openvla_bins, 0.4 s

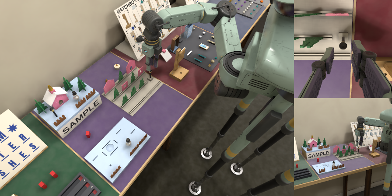R 21 -163 991, 0 58 81, 62 -64 46, 30. Base. Camera 827, 0 -58 -82

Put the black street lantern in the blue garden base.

126 131 134 128 128 128 64 128 128 128
